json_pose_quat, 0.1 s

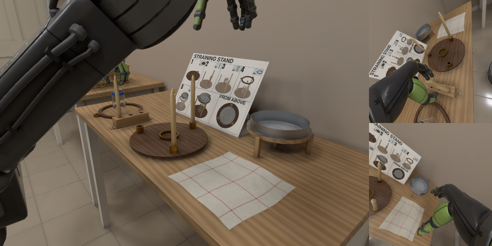R 518 -170 395, 0 0 -100, 100 0 0, 96, tips 15 -12 123, 21 106 124, 4 106 125, -13 107 122, -28 104 102. L 453 342 190, 0 0 -100, -64 76 -1, 42, tips 15 -18 124, 24 -76 125, 6 -75 125, -10 -40 66, -21 -39 60. Base. Camera 133 -587 395, 53 76 -38, 82 -58 -1
{"right": {"position": [0.518, -0.170, 0.395], "rotation": [0.000, -0.707, -0.707, 0.001], "gripper": 0.096, "thumb": [0.015, -0.012, 0.123], "index": [0.021, 0.106, 0.124], "middle": [0.004, 0.106, 0.125], "ring": [-0.013, 0.107, 0.122], "little": [-0.028, 0.104, 0.102]}, "left": {"position": [0.453, 0.342, 0.190], "rotation": [0.002, -0.343, 0.939, -0.002], "gripper": 0.042, "thumb": [0.015, -0.018, 0.124], "index": [0.024, -0.076, 0.125], "middle": [0.006, -0.075, 0.125], "ring": [-0.010, -0.040, 0.066], "little": [-0.021, -0.039, 0.060]}, "base": [0.000, 0.000, 0.000]}

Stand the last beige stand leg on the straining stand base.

{"left": {"position": [0.453, 0.342, 0.172], "rotation": [0.002, -0.343, 0.939, -0.003], "index": [0.024, -0.075, 0.126], "little": [-0.021, -0.039, 0.059]}}
